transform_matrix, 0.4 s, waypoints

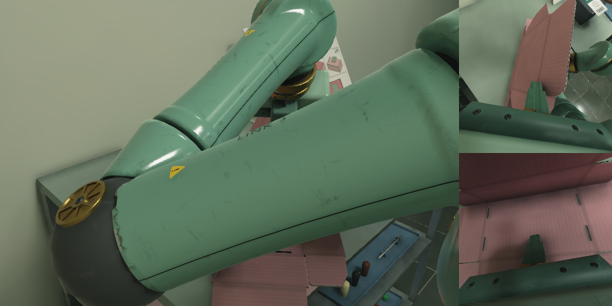R 440 -10 838, 44 48 -76, 74 -67 0, 0. L 395 86 1035, 35 -39 -85, -75 -66 0, 0. Base. Camera 42 533 1290, 64 -62 -45, -70 -72 1
right matrix: 0.511 0.740 0.438 0.440 0.564 -0.673 0.479 -0.010 0.649 0.002 -0.761 0.838; gripper: 0.000
left matrix: 0.564 -0.748 0.351 0.395 -0.638 -0.664 -0.390 0.086 0.524 -0.004 -0.852 1.035; gripper: 0.000
base: 0.000 0.000 0.000

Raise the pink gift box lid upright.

right matrix: 0.514 0.741 0.432 0.440 0.566 -0.672 0.477 -0.009 0.644 -0.001 -0.765 0.834
left matrix: 0.564 -0.741 0.364 0.418 -0.628 -0.671 -0.395 0.111 0.537 -0.006 -0.844 1.047
